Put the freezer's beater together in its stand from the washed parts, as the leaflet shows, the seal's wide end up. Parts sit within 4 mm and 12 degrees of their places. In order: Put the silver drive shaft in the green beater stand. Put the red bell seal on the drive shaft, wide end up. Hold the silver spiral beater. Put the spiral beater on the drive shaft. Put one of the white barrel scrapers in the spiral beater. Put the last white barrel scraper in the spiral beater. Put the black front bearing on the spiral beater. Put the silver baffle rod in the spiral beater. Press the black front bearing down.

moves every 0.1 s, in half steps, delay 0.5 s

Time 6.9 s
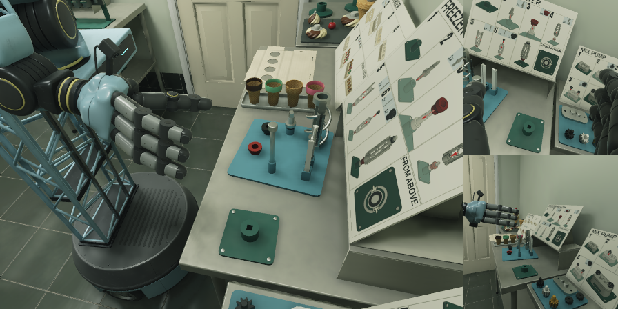C544 R475574344595525483490476404152t500408676i530590678m500590678r470590678e383448385

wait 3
Re503498488
Re504496478
R500502500e505494472
Re505494470
Re507492467
Re507490463
Re508492459
Re510492455
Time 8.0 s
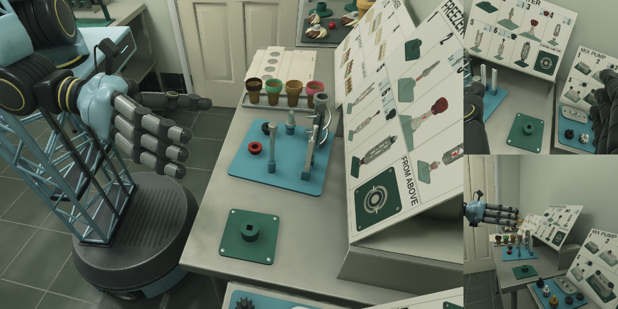C544 R475574344595525483490476404152t500408676i530590678m500590678r470590678e383447382

Re510492453
Re511492451
Re511494451
Re513494451
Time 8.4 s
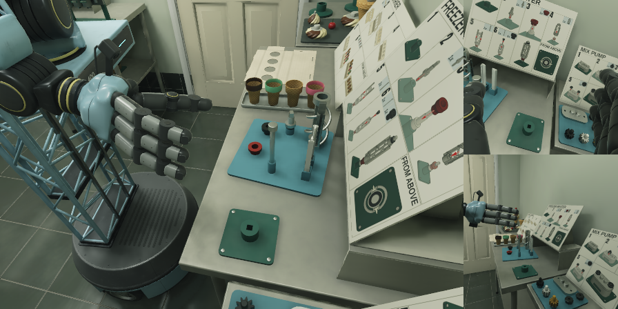C544 R475574344595525483490476404152t500408676i530590678m500590678r470590678e385446377

Re513496451
Re510496453
Re510496455
Re512498457
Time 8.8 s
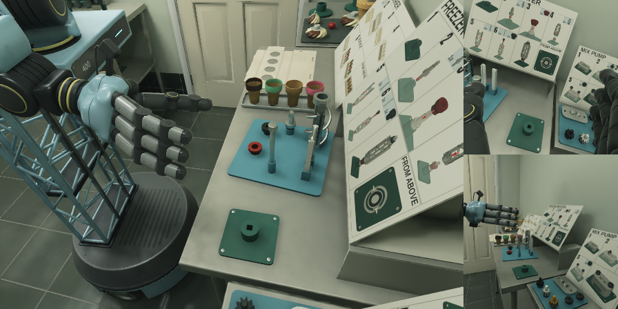C544 R475574344595525483490476404152t500408676i530590678m500590678r470590678e387444365

Re512498459
R500500500e510498461
Re509498463
R500498500e509500465
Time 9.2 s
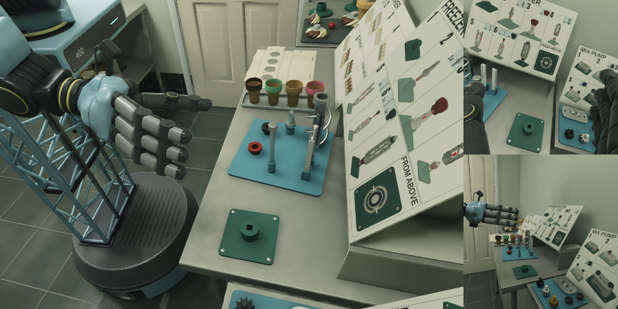C544 R475574344595525483490476404152t500408676i530590678m500590678r470590678e389443355

Re511500465
Re511502465
Re509502465
Re509502467
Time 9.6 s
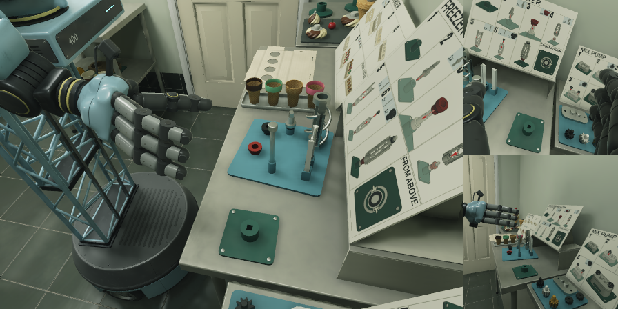C544 R475574344595525483490476404152t500408676i530590678m500590678r470590678e391443347

Re509502471
Re506502476
R500498500e504500482
Re503498488
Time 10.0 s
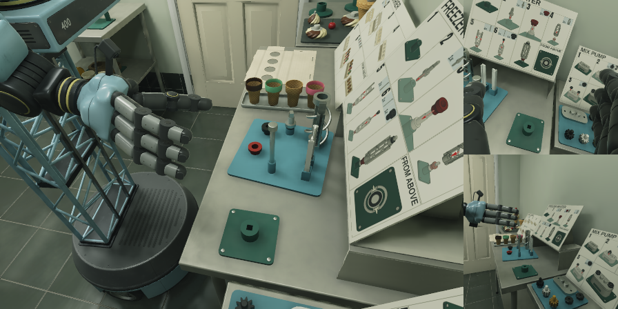C544 R475574344595525483490476404152t500408676i530590678m500590678r470590678e393443342

Re503498490
hold
hold
hold
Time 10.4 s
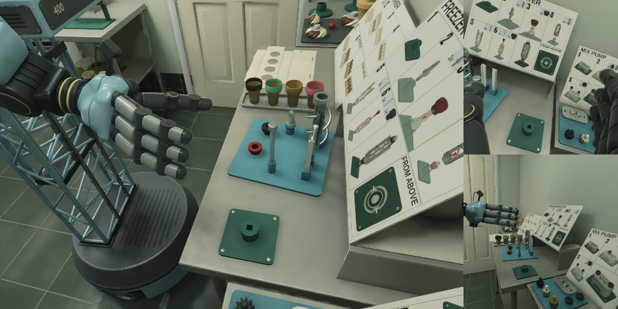C544 R475574344595525483490476404152t500408676i530590678m500590678r470590678e395444335

hold
hold
Ri500507497r500507497
Ri500517491r500517491
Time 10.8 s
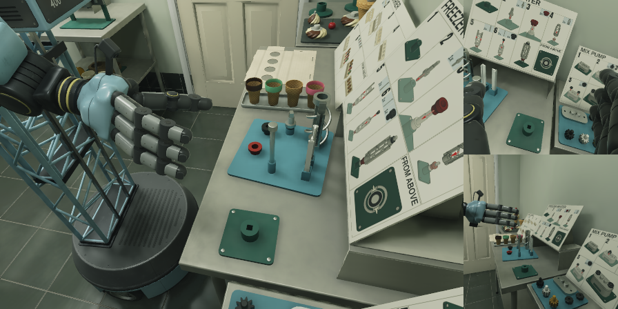C544 R475574344595525483490476404152t500408676i530590678m500590678r470590678e395444333

Ri500523487r500523487
Ri500522486r500522486
Ri500516489r500516489
Ri500511492r500511492
Ri500507494r500507494
hold
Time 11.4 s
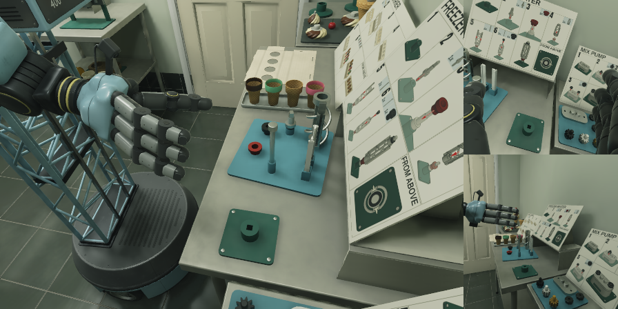C544 R475574344595525483490476404152t500408676i530597675m500590678r470597675e395444334

Rt500502500i500502498m500498500r500502498
R502498504504496500500t500506500m500495500
R505498509512492503500t500508500m500492500
R509498513520486506500t500510500m500490500
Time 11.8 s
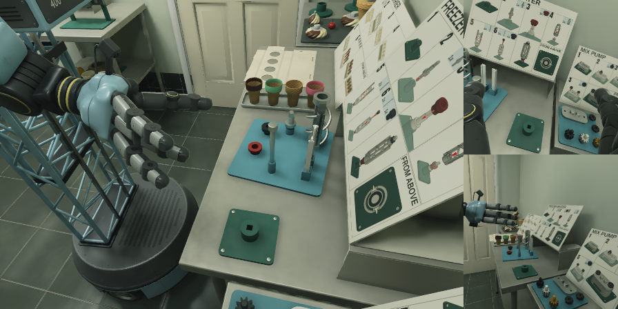C544 R475574344595525483490476404152t500407676i530622659m500590678r470622659e395444334

R513498515523482508500t500510499m500490499
R516498520529478511500t500509499m500490499
R520496524533478517500t500507500m500490500
R520496526530478521500t500506500m500490500
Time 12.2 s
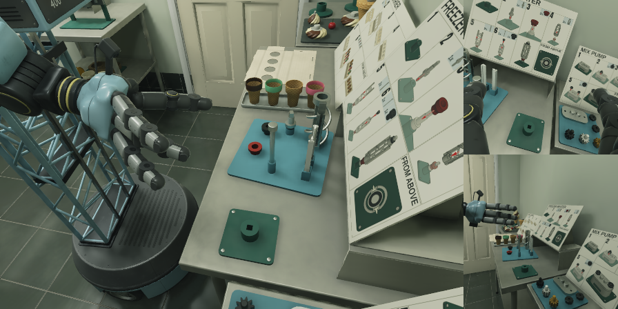C544 R475574344595525484490477403152t500410676i530624657m500587678r470625657e395444334

R522496528528478525500t500506500m500489500
R522496528526480526500t500507500m500489500
R522496526524482528500t500508500m500489500
R522496528519486530500t500508500m500489500
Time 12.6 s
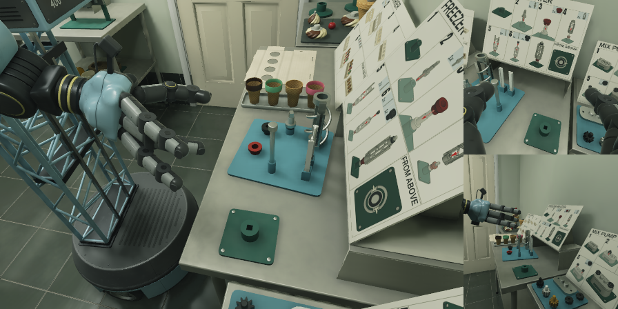C544 R477574347595531500502492400129t500422676i530625657m500574678r470625657e395438337

R522496528517488532500t500509500m500488500
R521496530513490531500t500509499m500488500
R522496528511492531500t500509499m500488500
R521498530507494533500t500509500m500489500
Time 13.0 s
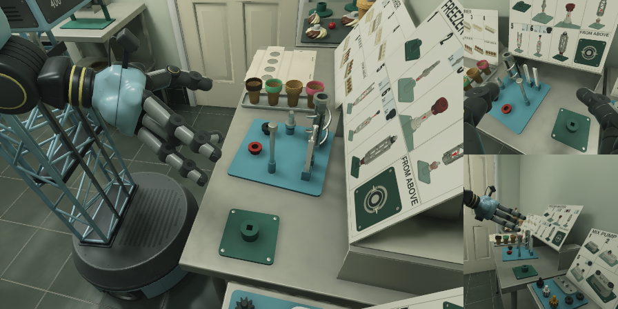C544 R482574354586545523517517403106t500430676i530625657m500560678r470625657e400428346

R522496528505496533500t500509500m500489500
R523496530501498530500t500510500m500495500
R521496530499500530500t500511500m500495500
R521498532497502528500t500511500m500495500
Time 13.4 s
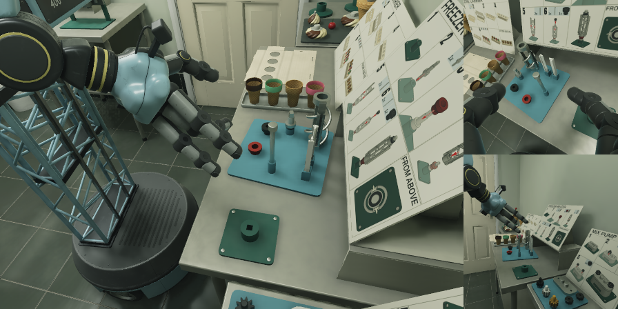C544 R485573359575557534519531407086t500438676i530625657m500547678r470625657e406423353

R521498532495502528500t500512500m500496500
R521498532492504525500t500512500
R521496530490506523500t500503499i500499501m500493498r500499501
R521498532490506521500t500511497i500495504m500480494r500495504
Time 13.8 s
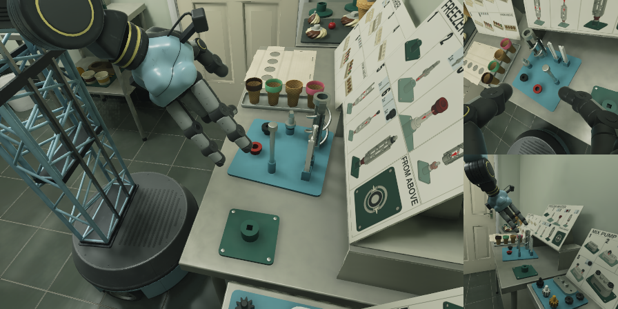C544 R489573365560570539514538409063t500449676i530625657m500535678r470625657e414417364

R521498530488506521500t500502500i500501500m500501500r500501500
R521498532486506519500t500503500i500501499m500501501r500501499
R519498534486508517500t500500501m500511503
R517498534485508513500
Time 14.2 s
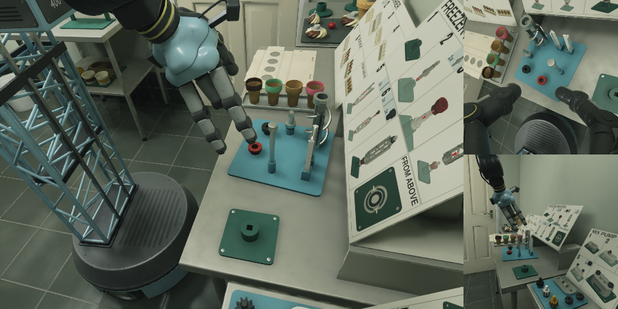C544 R494573372545582534503537407044t500463676i530625657m500531678r470625657e424411380

R519500532485508511500t500500501
R521498530483508508500i500501500r500501500
R521498532483510508500
R519498532481510506500
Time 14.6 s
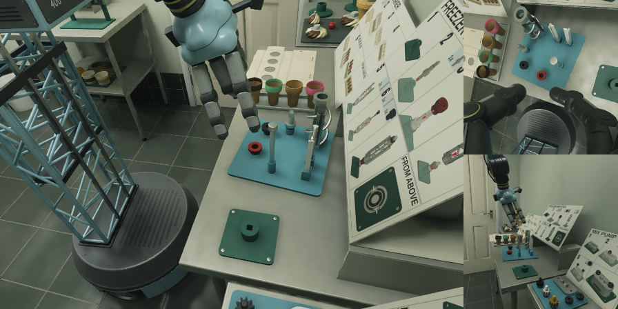C544 R498573378535590526494530405035t500467675i530624657m500525677r470624657e431407393

R517500534482508504500
R517500532482508502500
R517500532484508501500
R519500532484508499500
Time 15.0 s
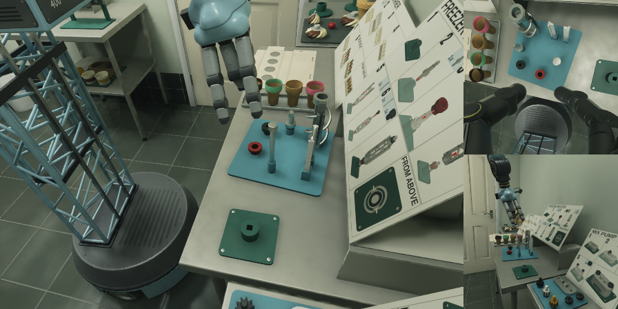C544 R501573383531594516488521403040t500467676i530625657m500530678r470625657e434406402

R517500532482508496500
R517500532482508496500
R517500532484506495500
R519500532485506493500e511500529
